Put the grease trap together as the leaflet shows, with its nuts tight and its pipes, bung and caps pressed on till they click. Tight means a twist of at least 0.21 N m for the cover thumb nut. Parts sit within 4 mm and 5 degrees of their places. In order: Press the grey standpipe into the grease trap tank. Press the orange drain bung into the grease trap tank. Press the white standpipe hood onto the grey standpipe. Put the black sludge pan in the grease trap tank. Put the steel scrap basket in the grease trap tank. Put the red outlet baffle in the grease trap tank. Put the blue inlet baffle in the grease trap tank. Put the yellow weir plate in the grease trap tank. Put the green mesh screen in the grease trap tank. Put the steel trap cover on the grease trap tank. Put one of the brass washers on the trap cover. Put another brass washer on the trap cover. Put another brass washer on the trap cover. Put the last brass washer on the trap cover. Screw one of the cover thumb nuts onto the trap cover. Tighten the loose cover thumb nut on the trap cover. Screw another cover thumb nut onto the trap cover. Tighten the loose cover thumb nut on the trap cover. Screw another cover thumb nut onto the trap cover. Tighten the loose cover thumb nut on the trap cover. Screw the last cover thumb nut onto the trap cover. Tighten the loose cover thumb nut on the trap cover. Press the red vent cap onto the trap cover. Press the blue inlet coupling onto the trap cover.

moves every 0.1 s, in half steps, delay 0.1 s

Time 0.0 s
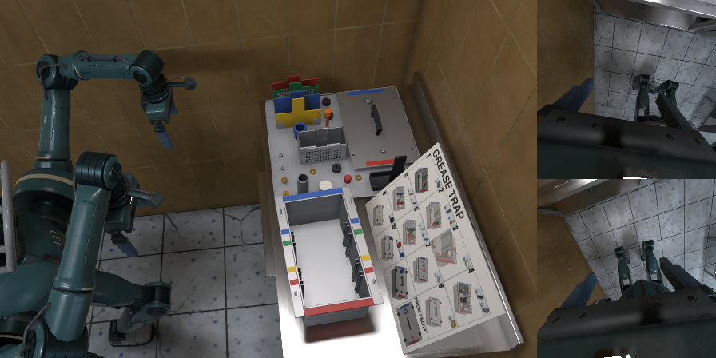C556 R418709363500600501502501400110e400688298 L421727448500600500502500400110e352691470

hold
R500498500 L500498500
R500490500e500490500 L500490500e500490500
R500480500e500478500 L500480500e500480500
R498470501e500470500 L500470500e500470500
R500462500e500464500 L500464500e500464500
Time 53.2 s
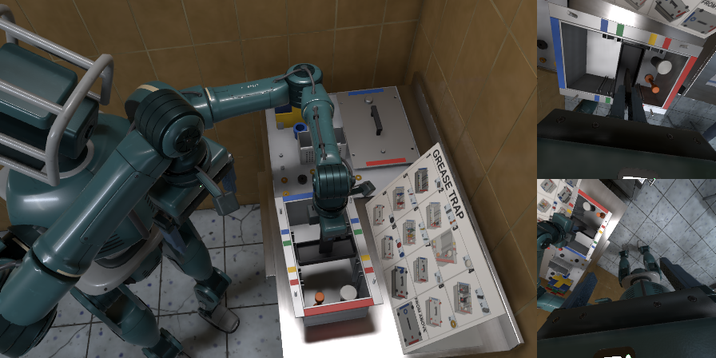C556 R469649334500600501443501418110e416628292 L519732365500600501513501401007e510686440

L501578502
L501580502
L500570500e498518496
L500554500
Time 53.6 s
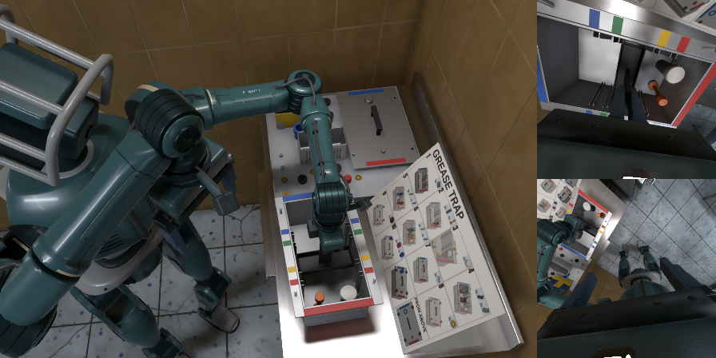C556 R469649334500600501443501418110e416628292 L519748365500600500513501401007e510692440

L502536499
L500520500
L500510500
L500506500
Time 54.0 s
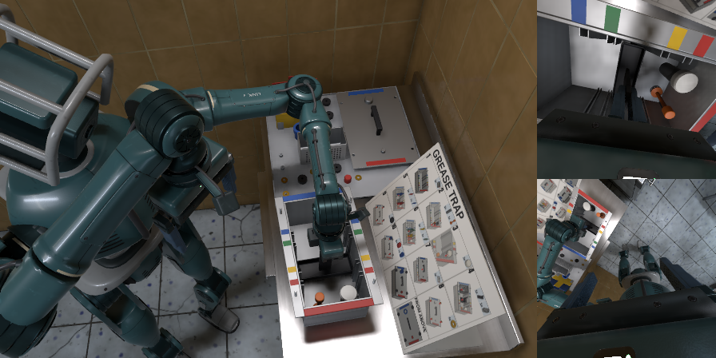C556 R469649334500600501443501418110e416628292 L519757365500600500513500401007e509694440

hold
hold
hold
L499506498
L497512499498502501500
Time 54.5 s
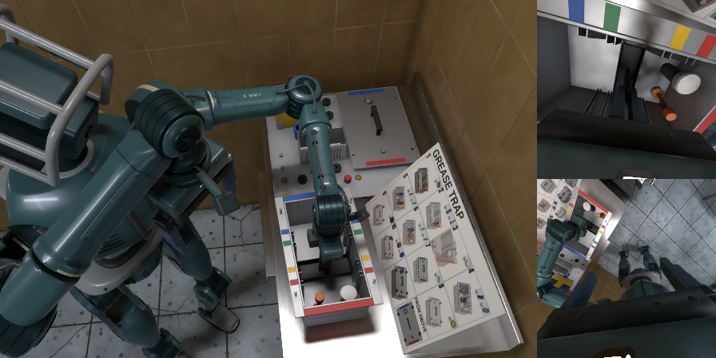C556 R469649334500600501443501418110e416628292 L519758365500600500513500401007e509695440

L498514501
L501512502
L500508500
hold
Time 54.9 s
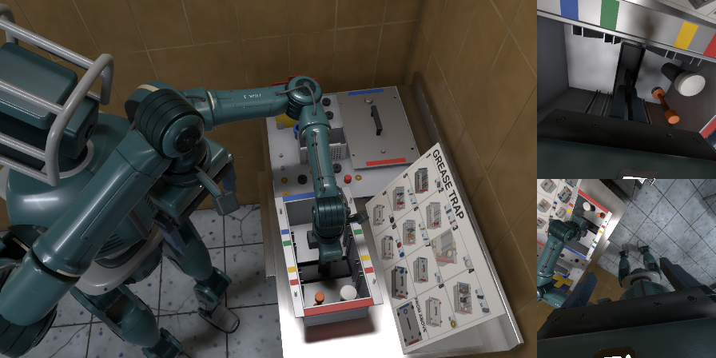C556 R469649334500600501443501418110e416628292 L519761365499600499512500401007e509696440

hold
hold
L500502500
L500500500500500500514
L500500500500500500512
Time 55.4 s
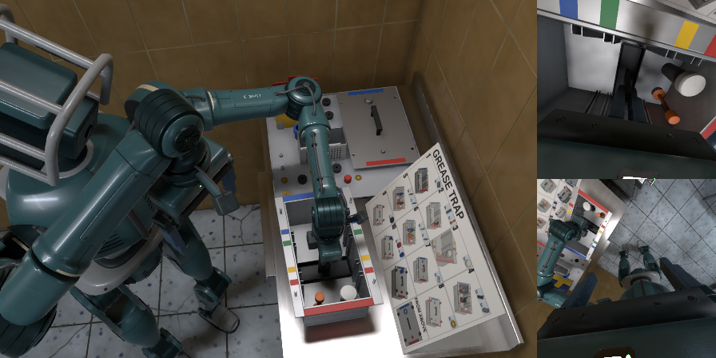C556 R469649334500600501443501418110e416628292 L519761365500600500512500401008e509696440

hold
hold
L500498500
L500484500
L499468503
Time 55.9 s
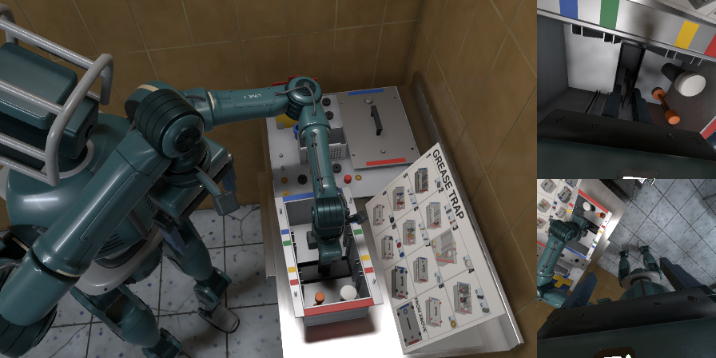C556 R469649334500600501443501418110e416628292 L519761365500600500512500401019e509696440

L499448512
L500434527
L504450561
L504476590500502500505
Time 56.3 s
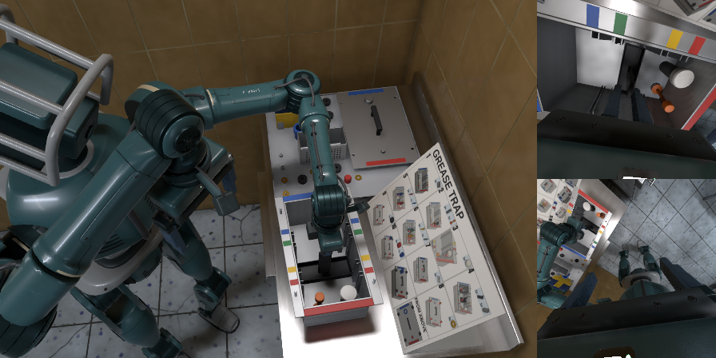C556 R469649334500600501443501418110e416628292 L519750368500600500512500401019e509692443

L505490605
L504494608
L506496607
L506498607501502502500
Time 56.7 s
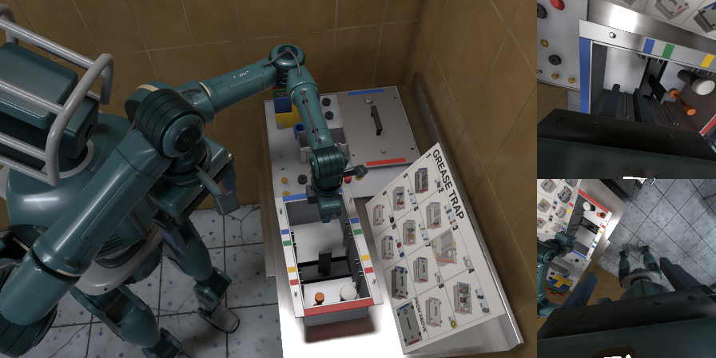C556 R469649334500600501443501418110e416628292 L520746390500600499512499401024e499687463

L506500607
L505500610500502500500
L505500610
L504500608e429480550
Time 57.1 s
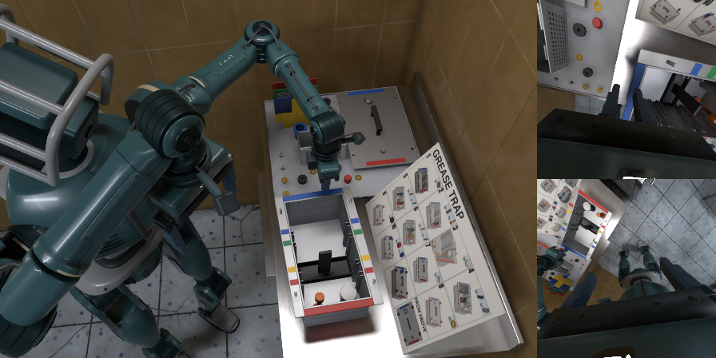C556 R469649334500600501443501418110e416628292 L522746414500600499510499401024e484681479

L505502610
L506500607500502500500
L507500609
L506500607
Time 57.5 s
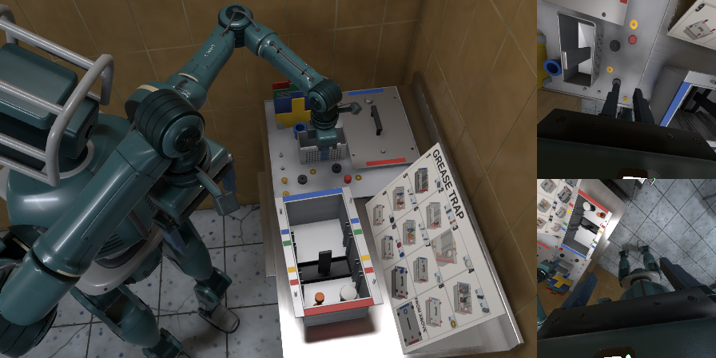C556 R469649334500600501443501418110e416628292 L523746438500600499509499400024e468677489

L504500595502502499500
L505500579
L502500553
L501500533
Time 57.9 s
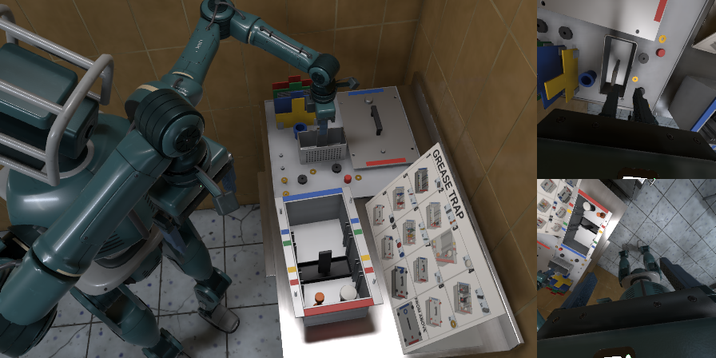C556 R469649334500600501443501418110e416628292 L524746459500600500508500400024e458673492

L501500515
L502500508500500500500
hold
hold
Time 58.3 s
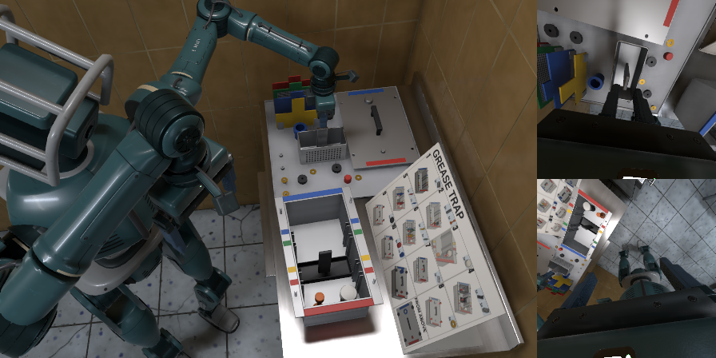C556 R469649334500600501443501418110e416628292 L525746464500600500508500400024e457673492

hold
L500514500e504510500
L501530502501502502500
L504546503
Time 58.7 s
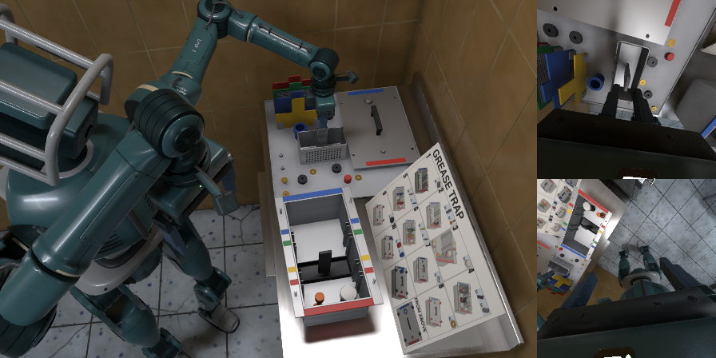C556 R469649334500600501443501418110e416628292 L525748464500600500508500400024e457673493

L501554502
L500544500
L500528500
L500514500
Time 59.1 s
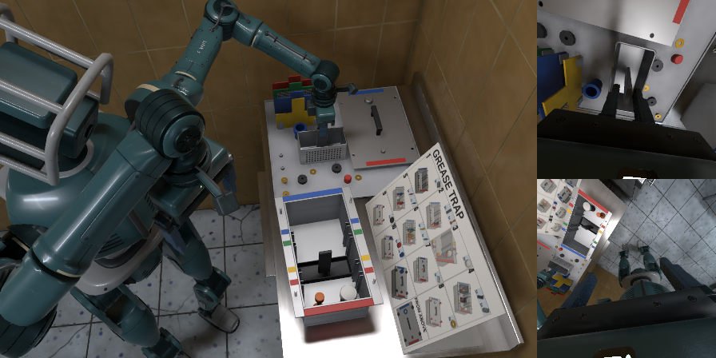C556 R469649334500600501443501418110e416628292 L525758464499600500507500400024e460674492

L500506500
L500502500
hold
L500500500500500500476
hold
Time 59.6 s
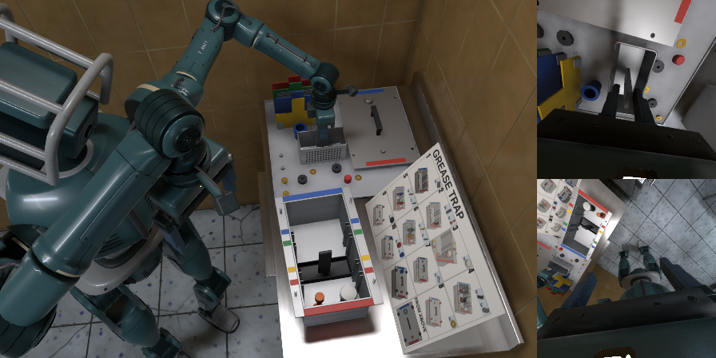C556 R469649334500600501443501418110e416628292 L525760464499600500507500400024e461674491

hold
hold
hold
hold
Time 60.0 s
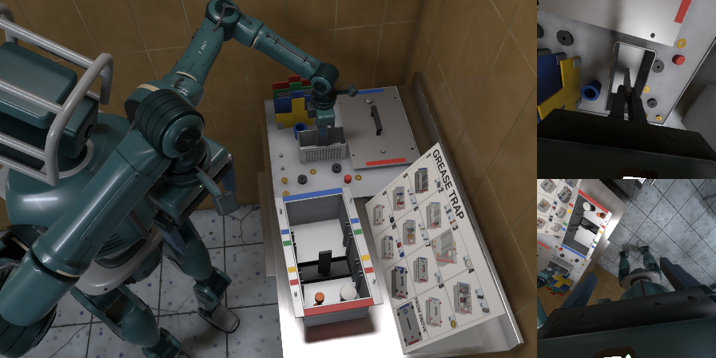C556 R469649334500600501443501418110e416628292 L525760464499600500507500400008e461674491

L500498500
L500488500
L498472496
L490450480
L482434460
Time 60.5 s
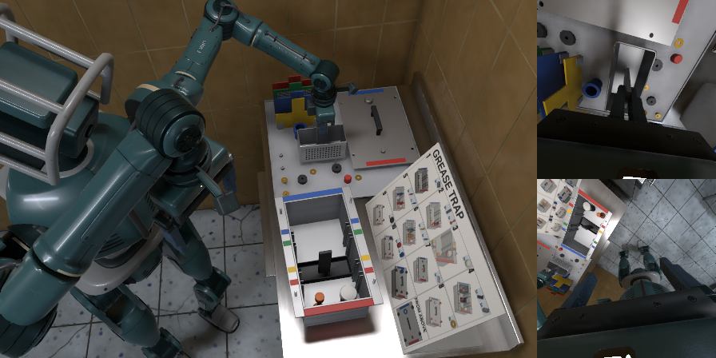C556 R469649334500600501443501418110e416628292 L525755464499600500507500400008e460674492

L474434441500498500500
L471442427e495508503
L472446420500498500500
L476444418
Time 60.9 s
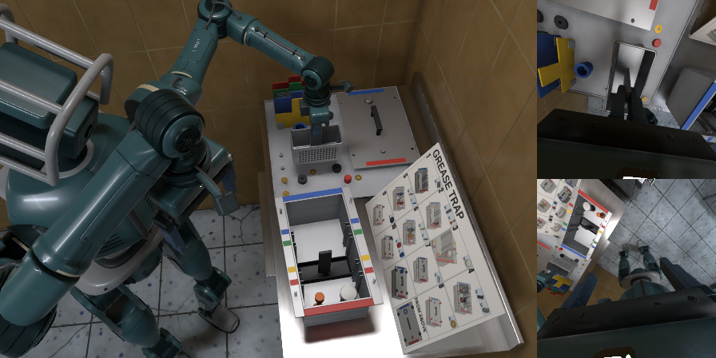C556 R469649334500600501443501418110e416628292 L519742450500600501508501400008e457674492

L479444416
L483444414
L488450412498498501500
L492456410
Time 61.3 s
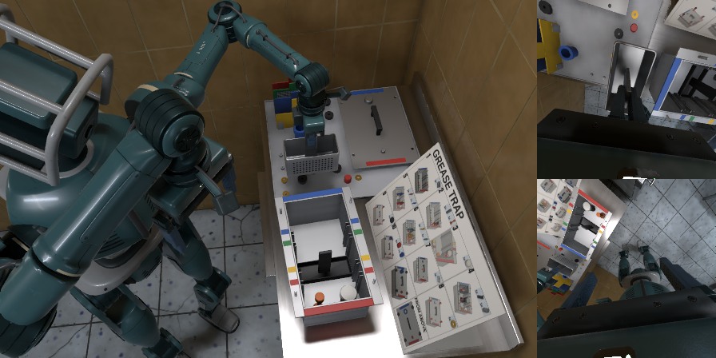C556 R469649334500600501443501418110e416628292 L514729431500600501509501400008e465675490

L493464404500498500500
L500476403
L505484401
L509490403498498501500
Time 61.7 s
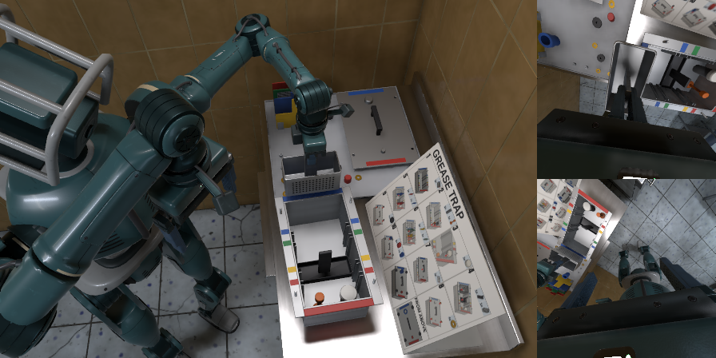C556 R469649334500600501443501418110e416628292 L514723410500600501511501401008e482679481

L511494416
L510498436499498498500
L506504463
L502510486
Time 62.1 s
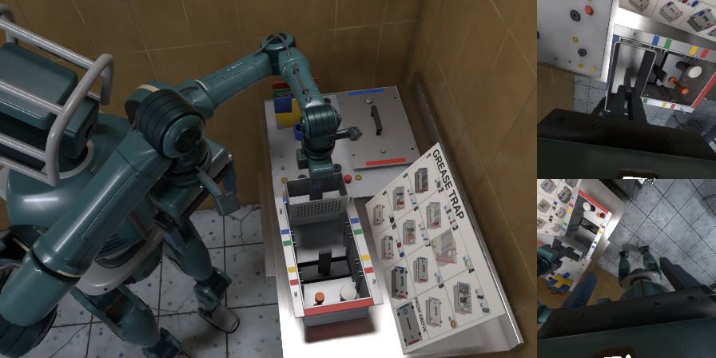C556 R469649334500600501443501418110e416628292 L515722394500600500512500401008e497683466

L501510497
L500506500
L500502500
hold
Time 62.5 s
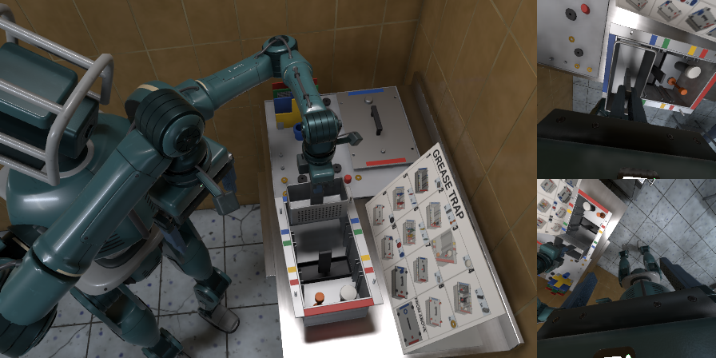C556 R469649334500600501443501418110e416628292 L516724393500600500512500401008e498684465

hold
L500508500
L500522500
L500534500
L500544500
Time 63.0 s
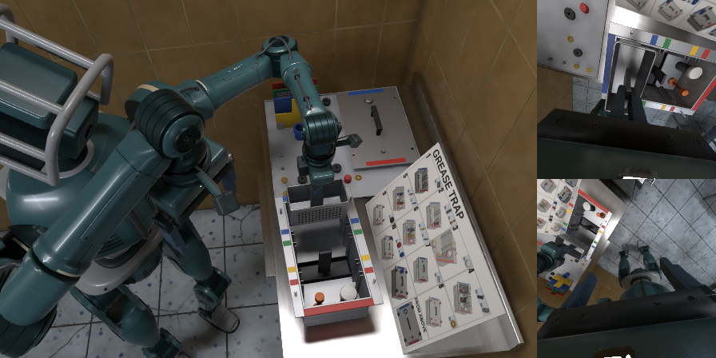C556 R469649334500600501443501418110e416628292 L516727393500600500512500401008e498685465

L500556500
L498566501
L501574502
L501578502
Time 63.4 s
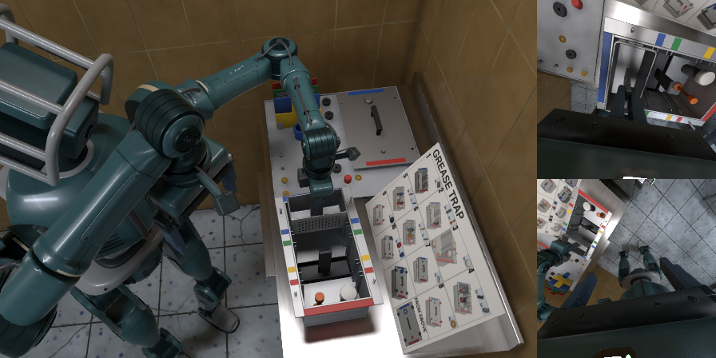C556 R469649334500600501443501418110e416628292 L516739393500600500512500401008e497687466

L500570500e504508494
L500554500
L500532500
L498520501502500499500
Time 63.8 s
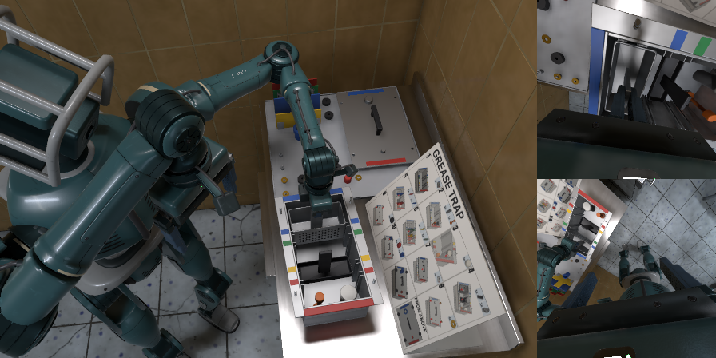C556 R469649334500600501443501418110e416628293 L516754393500600500512500401008e497690466

L500512500
hold
L500500500
hold
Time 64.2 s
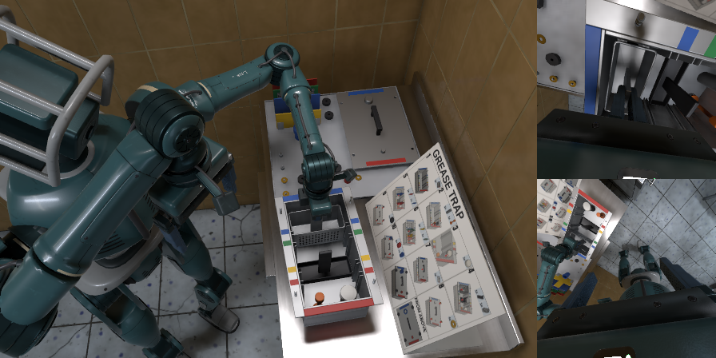C556 R469649334500600501443501418110e416628293 L516758393500600500512500401008e497690465

hold
L499506498
L499512498
L500512500
L500510500
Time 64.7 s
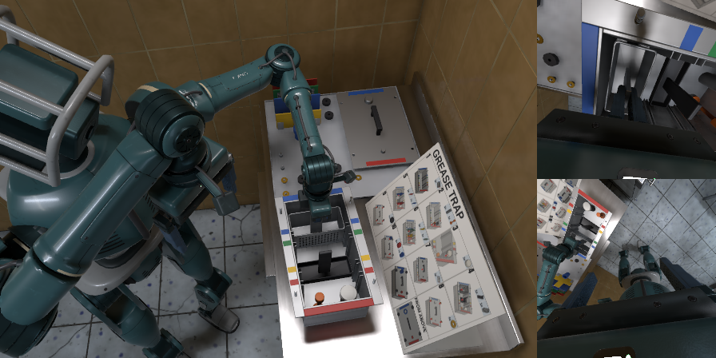C556 R469649334500600501443501418110e416628293 L516760393500600500512500401008e497691465

L498508501500498500500
hold
hold
L497504499
L500502500500500500514
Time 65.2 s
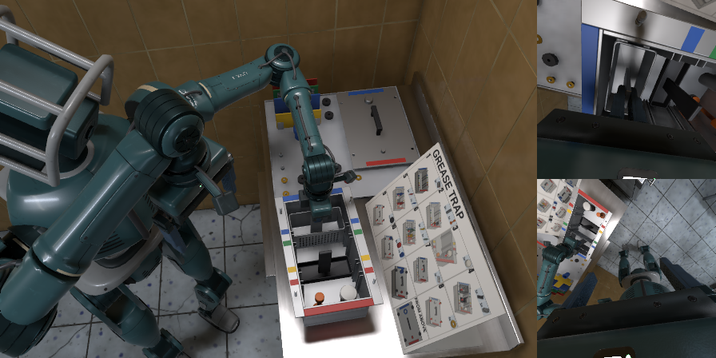C556 R469649334500600501443501418110e416628292 L516760393500600500512500401008e497691465

L500502500500500500511
hold
hold
L498498501
L500486500
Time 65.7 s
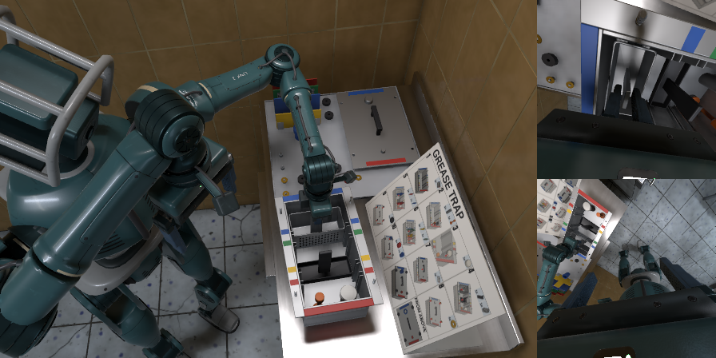C556 R469649334500600501443501418110e416628293 L516760393500600500512500401019e497691465

L500468500
L498446505
L498432519
L496448549
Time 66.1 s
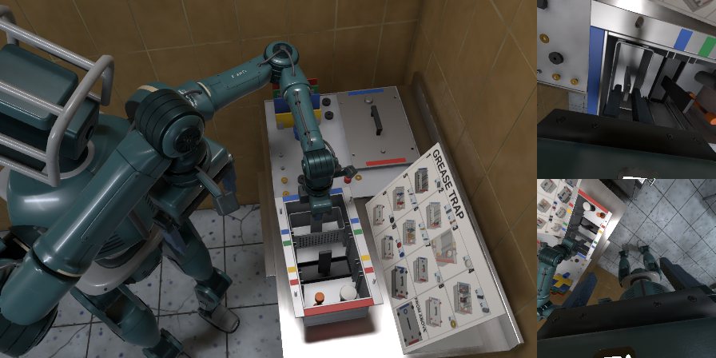C556 R469649334500600501443501418110e416628293 L516753393500600500512500401019e496689466

L493472578501502502500
L493490596
L491498601
L492500603
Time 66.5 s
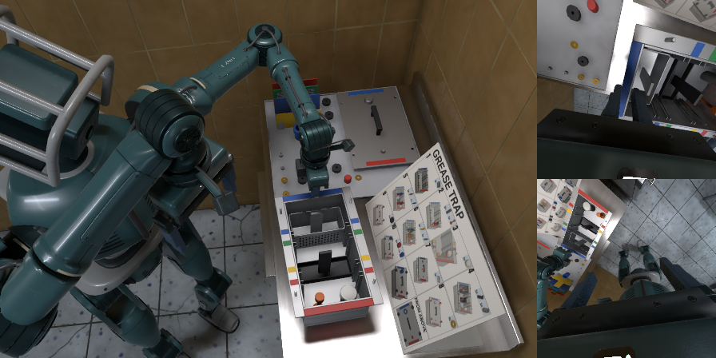C556 R469649334500600501443501418110e416628293 L515746406500600500512500401019e485683478

L491500606
L493500605502502499500
L493498605
L492500603501502502500e423472526
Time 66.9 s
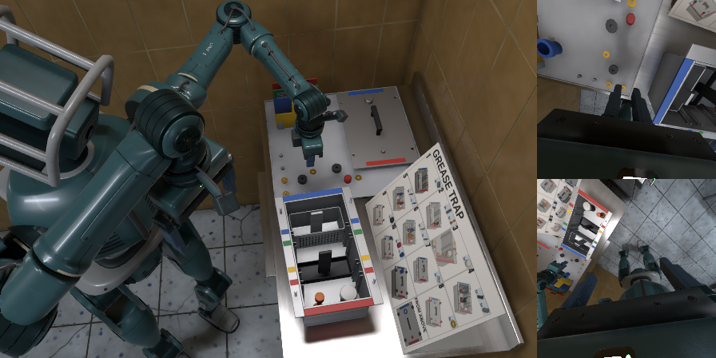C556 R469649334500600501443501418110e416628292 L513746432500600501511501401019e467673489

L491500606e429478519
L493500605e435482513
L492500607502502499500
L492498603
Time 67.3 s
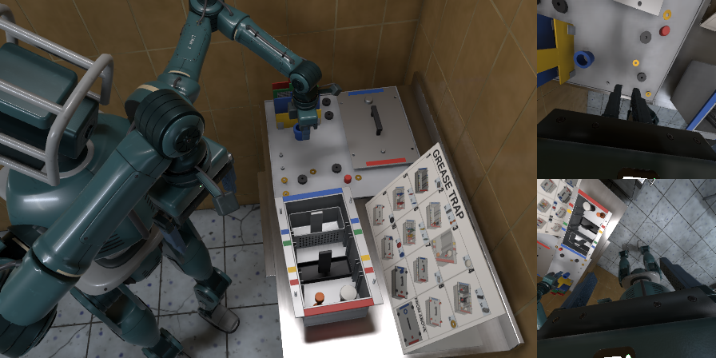C556 R469649334500600501443501418110e416628292 L511746455499600501510501400019e451668493

L493498605
L493500605
L493500605502502499500
L492500603
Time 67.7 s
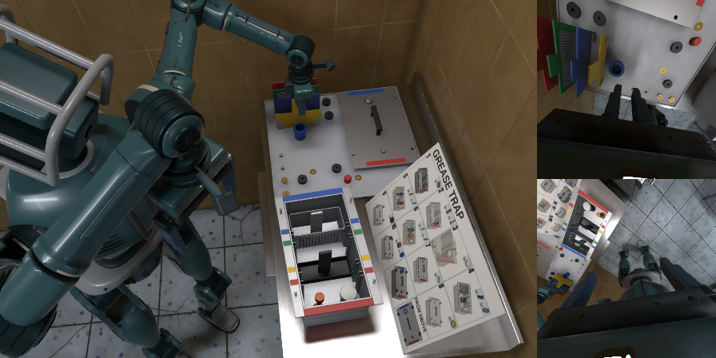C556 R469649334500600501443501418110e416628292 L510745478499600501509501400019e441665494

L492500603e483508502
L491498606503502501500e490512503
L492500603
L494500589
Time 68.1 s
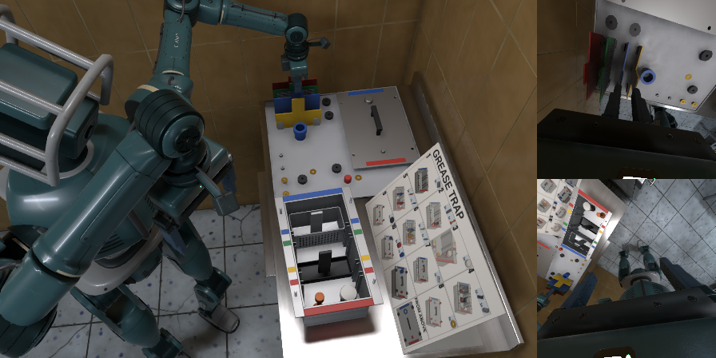C556 R469649334500600501443501418110e416628292 L508745501499600502507502400019e437666494

L495500570
L498500548
L497500529
L498500514
